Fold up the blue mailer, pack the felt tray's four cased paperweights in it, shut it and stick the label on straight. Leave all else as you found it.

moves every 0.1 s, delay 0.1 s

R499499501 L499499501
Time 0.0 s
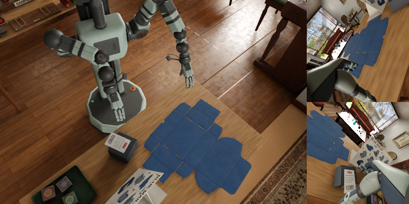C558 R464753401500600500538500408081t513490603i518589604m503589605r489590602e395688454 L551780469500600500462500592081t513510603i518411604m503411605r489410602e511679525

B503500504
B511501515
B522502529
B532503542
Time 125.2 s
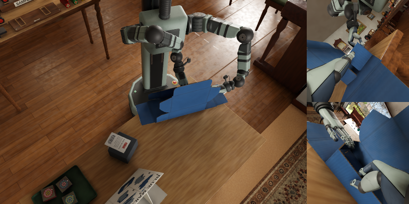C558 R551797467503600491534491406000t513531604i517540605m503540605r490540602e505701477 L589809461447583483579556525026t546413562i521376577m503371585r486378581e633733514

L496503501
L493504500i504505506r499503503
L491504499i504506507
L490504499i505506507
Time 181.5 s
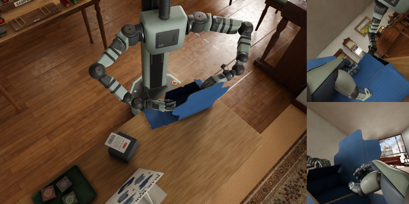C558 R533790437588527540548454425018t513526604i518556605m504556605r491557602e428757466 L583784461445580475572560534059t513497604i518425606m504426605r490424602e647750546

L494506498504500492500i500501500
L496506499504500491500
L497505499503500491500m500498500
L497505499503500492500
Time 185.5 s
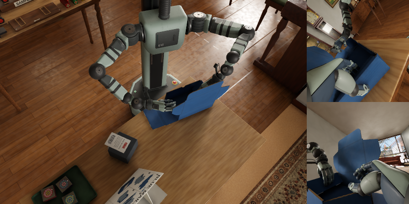C558 R533790437588527540548454425020t513524604i518556605m504556605r490557602e428757466 L582797460499600499591501541045t513485604i518428605m503428605r490430602e640740525

Li500505500
Lt500496500m500504500r500501500
L501500502t500495499i500504500m500504500
L502500502i500504500m500504500r500501500
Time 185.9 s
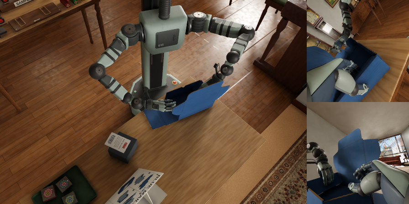C558 R533790437588527540548454425020t513524604i518556605m504556605r490557602e428757466 L582797460499600499591501541041t513484604i518430606m503430605r490431602e640740525

L503501502t501495499i500505499m500505499
L504501502r500501500
L504501502
L503500502t500497500i500504500m500504500r500501500
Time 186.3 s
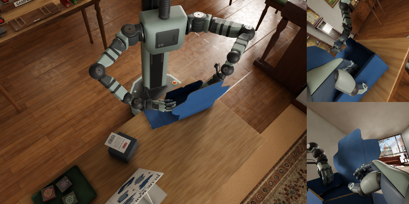C558 R533790437588527540548454425020t513524604i518556605m504556605r490557602e428757466 L583797461499600499591501541035t513480604i518433605m503433605r490432602e641740526

hold
L501500501i500504500m500504500
Lt500497500i500504500m500505500r500501500
Li500505500
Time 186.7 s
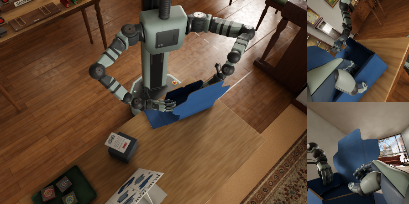C558 R533790437588527540548455425020t514524604i518556605m504556605r490558602e428757466 L584797461499600499591501541033t513479604i518434605m503434605r490433602e641740526

Lt500497499m500505499
Lt500496499r500501500
Li499504499
Lt500495499i499505499m500504499r500501500
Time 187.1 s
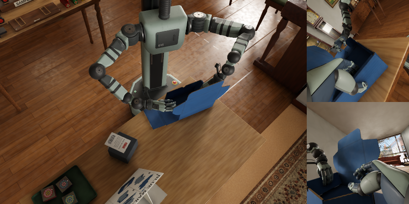C558 R533790437588527540548455425020t514524604i518556605m504556605r490558602e428757466 L584797461499600499591501541030t513478604i518436605m503436605r490434602e641740526

Lt500494499r500501500
L501500502t501492498i500505499m500504499
L502500502t501491498i500506499m500505499r500502500
L503501502t501491498i500506499
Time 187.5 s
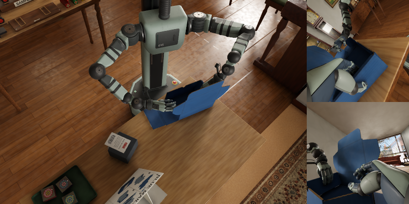C558 R533790437588527540548455425020t514524604i518556605m504556605r490558602e428757466 L584798461499600499591501541027t513477604i517437605m503437605r490435602e641740526

L503501502t501491498i500507499m500505499r500502500
L503501502t501491498i500507499m500506499r500502500
L502500502t501491498i500508499m500506499r500502500
Lt500491498i500508499m500506499r500502500
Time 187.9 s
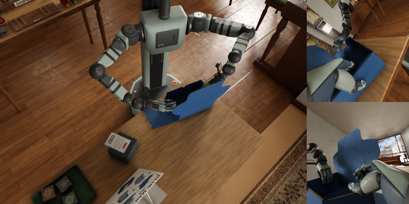C558 R533790437588527540548455425020t514524604i518556605m504556605r490558602e428757466 L585798462499600499591501541018t513471603i517440605m503440605r490437602e642740527

Lt500490497i500509498m501507498r500503500
Lt501489496i500511498m501508498
Lt501487495i500512497m500508497r500503499
Lt501486495m500509497r500503499
Lt501485494i499512496
Lt502484493i499513496r500502500
Lt502482493i499513496m500509497
L501500501
Lt502480492i500515496m501510497r500503500
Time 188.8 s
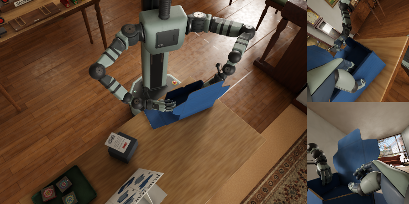C558 R533790437588527540548455425020t514524604i518556605m504556605r490558602e428757466 L585798462499600499591501541015t513470603i517442605m503442605r490442602e642740528

L501501501501499499500t501486495i500511498m501507498r500502500
L499503500501499498500t500496498i500503499m500502499r500501500
L498505500501500497500t500501500i499500500m499500500r500499500
L497507500502500496500i500499500m499499500
L496509499502500496500t500499500i500498500m500498500r500498500
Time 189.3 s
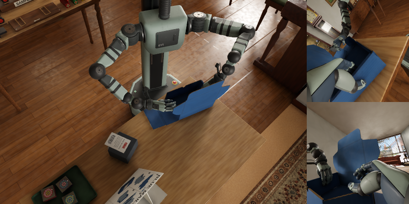C558 R533790437588527540548455425020t513524604i518556605m504556605r490558602e428757466 L585798462501600500591499542018t513472603i517442605m503442605r490442602e641739526

L495507498502500496500t500499500r500498500
L496505499502500497500t500501499i500497500m500496500r500496500
L497503500501500498500t500506499i500494500m500494500r500495500
Lt501508500i500493500m500494500
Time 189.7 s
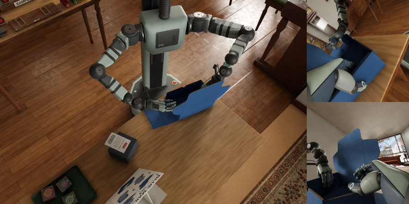C558 R533790437588527540548455425020t513524604i518556605m504556605r490558602e429757466 L584801461507600503591493542025t512477604i517439605m503439605r490440602e639739522

Lt501508500i500494500m501495500r500499500
Lt500505501
Lt500501500i500500501m501500500
Li500503500m500502500
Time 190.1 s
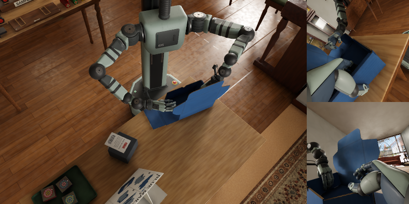C558 R533790437588527540548455425020t513524604i518556605m504556605r490558602e428757466 L583801461507600503591492542041t513485604i517432605m504432605r490436602e639739522

L501500501t500499500i500504500m500504500
Li500504500
L501501501
Li500503500m499503501
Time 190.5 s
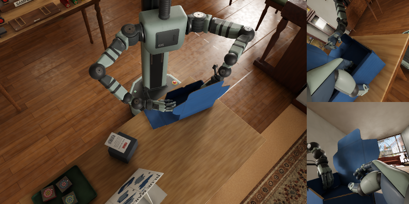C558 R533790437588527540548455425020t513524604i518556605m504556605r490558602e428757466 L583802461507600503591492542038t513485604i517434606m504435605r490436602e639739522

L501500501m499502500
Lm499502500
Lm500501500r500501500
L501499501t500496501i500501500r500505500
L503499502
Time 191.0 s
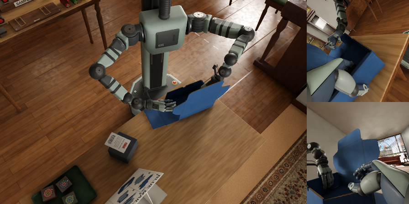C558 R533790437588527540548455425020t513524604i518556605m504556605r490558602e428757466 L584802461507600503591492542036t513485604i517436606m503436606r490437602e639739522

Lt500496500r499500500
L503499502t500494500r500499500
L503499503t500498500i500501500r500501500
L503499503t501483495i500511498m500506498
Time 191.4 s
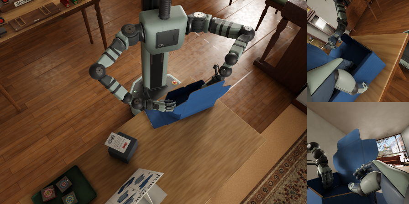C558 R533791438588527540548455425020t513524604i518556605m504556605r490558602e429757466 L585801461507600503591492542032t513480605i517436606m503436606r489438602e639739523

Lt503469487i500520495m501511497r500505499
Lt505461478i499525491m501514495r500507498
Lt505465480i499522492
Lt505464479i500523491m500512496
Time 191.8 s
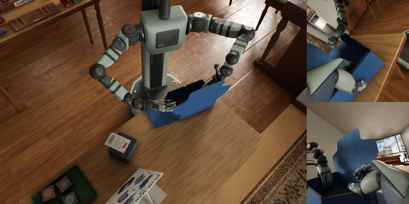C558 R533791437588527540548455425020t513523604i518556605m504556605r490557602e429757466 L586801462507600504591492542020t513473603i517442605m504441604r489441602e640739524

Lt505468481m500510497r501505499
Lt504475486i500519493m500509498
hold
Lt503473484i496520492m500510497r500503500
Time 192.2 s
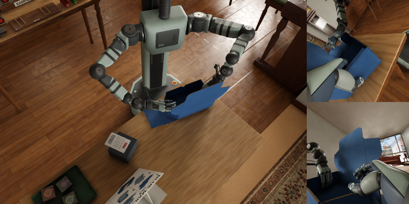C558 R533791437588527540548455425020t513524604i518556605m504556605r490557602e428757466 L586801462507600503591492542004t514464600i521448603m504447603r490446601e640739524

L499500501t502470482i493520491m500510496
hold
L500500501r500503499
L500501501499500502500
L500502501498500503500i494521490
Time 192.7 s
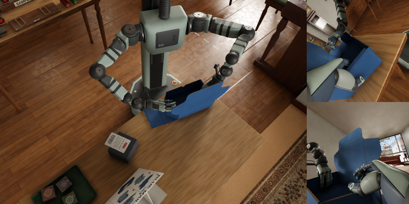C558 R533791437588527540548455425020t513524604i518556605m504556605r490557602e428757466 L585801462507600503591492542003t515465602i523449604m503448603r490447601e640739524

L500502501498500504500
L500502500498500504500
L500502500498500504500
L500503500498500504500
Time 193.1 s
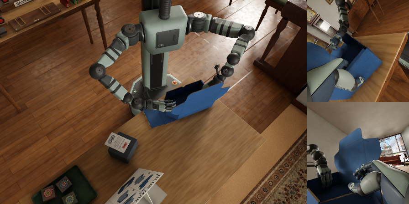C558 R533791438588527540548455425020t513524604i518556605m504556605r490557602e428757466 L585802462502600501591498542003t513465602i516449604m503448604r490447601e641741526

L501505501498500504500t506470481i501520491m501510496r500504499
L501505501498500504500
L500505500
hold
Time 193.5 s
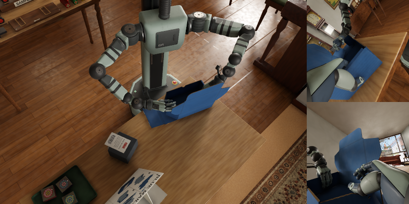C558 R533791438588527540548455425020t513524604i518556605m504556605r490557602e429757466 L586803462495600497591505541003t513464602i517449604m504448604r489447601e642742529

hold
R500493501499499499500 Lt505471482r501505498
R499485500497498500500 L500505501
R497480499494497500500
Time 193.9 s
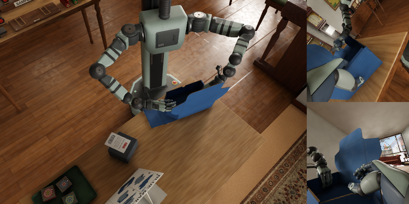C558 R533790438587527540549455425020t513523604i518556605m504556605r490557602e428756466 L586803462495600497591506541003t513464602i517449604m504448604r490447601e642743529

R494481499492496500500t500499500i500501500m500501500
R491483499489494501500e494491503
R489485499487493501500
R489488499488494501500
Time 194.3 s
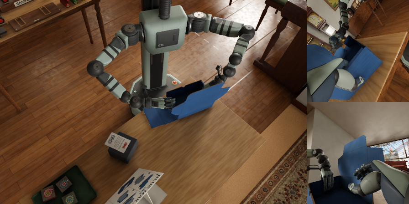C558 R531782437584533542554447434022t513522604i518557605m504557605r490557602e426752467 L586803462495600497591506541003t513464602i517449604m504448604r490448601e642743529

R490492499491495501500
R494496500495497501500
Lt505472483
hold
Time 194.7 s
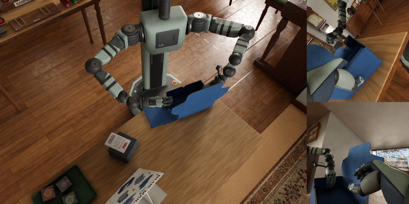C558 R527779437581540543559439446022t513522604i518557605m504557605r490557602e424749468 L586803462495600497591506541003t513464602i517449604m504448604r490448601e642743530

hold
R496500499502504506500t500496500i500504500m500504500r500504500
R492501497504508511500t500492500i500507500m500507500r500507500
R491502496504509513500t500490500i500510500m500510500r500510500
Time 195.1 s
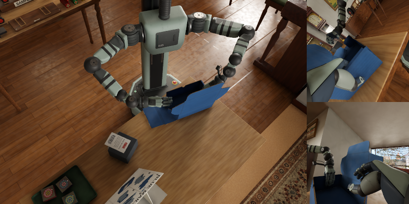C558 R526779436580544541560444443026t512520605i518559605m504559605r490559602e423747469 L586803462495600497591506541003t513465602i517449604m504448604r490448601e642743530

R491503495504509514500t500489500i500511500m500511500r500511500
R492505496505509514500t500488500i500511500m500511500r500511500
R493506497505509514500t500489500i500510500m500510500r500510500 Lt504472484r500506497
R494507497504509514500
